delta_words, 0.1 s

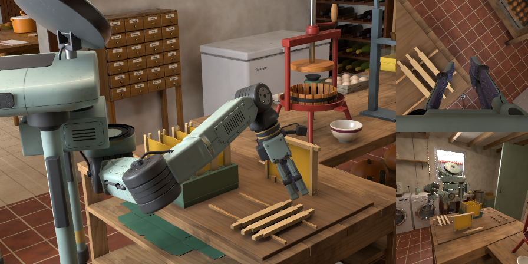R 214 586 1308, 40 91 -8, -2 -8 -100, 33. Base. Camera 1583, -2 31 95, 100 5 0

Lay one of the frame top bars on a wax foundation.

R left 28 down 15 away 53 tipaway 1 ccw 13 tipleft 3 B500500500
